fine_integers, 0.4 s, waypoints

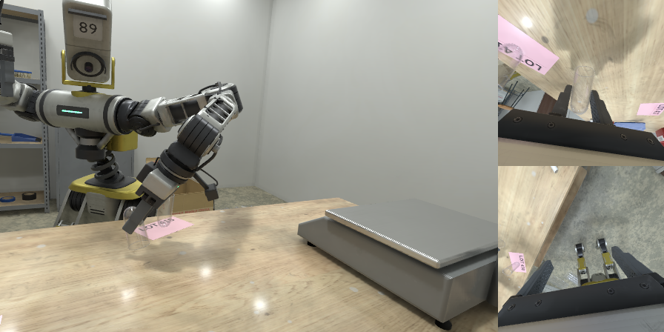R 401 45 280, 0 0 -100, 0 -100 0, 110. L 434 438 60, 11 -52 -84, 98 20 0, 35. Camera 935 765 298, -96 -22 -19, -24 97 9
40086,4460,27990,-31410,4,3,11000,43409,43845,5983,16891,20577,-4886,3458

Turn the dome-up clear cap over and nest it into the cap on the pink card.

40073,4462,27997,-31408,2,-3,11000,43094,43701,6307,18848,22587,-2296,3078
